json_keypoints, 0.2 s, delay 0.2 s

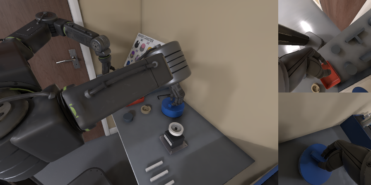R 621 -175 922, -1 22 -98, 1 -98 -22, 16, tips 12 23 105, 17 51 105, 4 52 105, -10 51 102, -23 48 91. L 480 154 1001, 68 -18 -72, 69 -18 70, 9, tips 13 -24 105, 13 -54 105, 6 -37 63, -8 -34 55, -18 -33 50. Base. Camera 131 -421 1352, 56 59 -58, 72 -69 -1
{"right": {"points": [621.9, -200.6, 1038.7, 621.1, -157.2, 925.4, 621.4, -192.0, 917.7], "thumb": [12.2, 23.3, 104.7], "index": [17.4, 51.2, 105.0], "middle": [3.7, 51.9, 105.0], "ring": [-10.2, 51.5, 102.0], "little": [-23.0, 48.4, 91.3]}, "left": {"points": [399.0, 175.4, 1087.0, 490.2, 151.4, 1011.3, 470.1, 156.6, 991.0], "thumb": [12.5, -23.9, 104.8], "index": [13.1, -54.4, 105.4], "middle": [5.6, -36.6, 62.6], "ring": [-8.5, -33.8, 55.2], "little": [-18.0, -33.0, 49.9]}, "base": [0.0, 0.0, 0.000]}

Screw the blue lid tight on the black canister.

{"right": {"points": [635.7, -194.7, 1059.3, 607.2, -152.3, 947.6, 635.6, -194.9, 936.4], "thumb": [12.2, 16.2, 104.7], "index": [17.4, 61.1, 104.9], "middle": [3.7, 61.5, 105.0], "ring": [-10.2, 61.2, 102.0], "little": [-23.0, 62.2, 92.3]}, "left": {"points": [397.7, 176.0, 1087.3, 488.8, 152.0, 1011.6, 469.0, 157.1, 991.5], "thumb": [12.9, -24.3, 104.3], "index": [13.1, -54.3, 105.4], "middle": [5.6, -36.6, 62.7], "little": [-17.8, -33.1, 49.9]}}
